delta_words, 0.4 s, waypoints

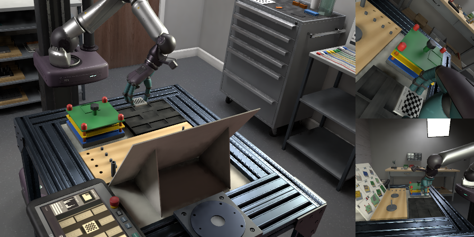R -86 710 1235, -1 100 -1, -83 -1 -55, 45, tips 15 15 124, 24 76 126, 6 76 125, -10 42 56, -22 42 51. Base. Camera 1643, 5 53 84, 100 -9 0

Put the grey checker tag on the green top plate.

R left 45 up 32 near 3 cw 1 tipright 1 close 15t501512499i499494499m500495499r500500500l500500501 B500500500
